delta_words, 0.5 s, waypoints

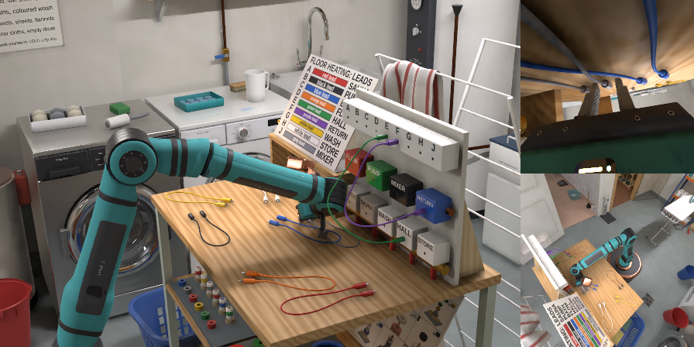R 105 917 1943, -25 63 74, -95 0 -32, 29. Camera 932, -2 37 93, 100 4 0

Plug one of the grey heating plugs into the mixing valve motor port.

R right 0 tipaway 0 close 29
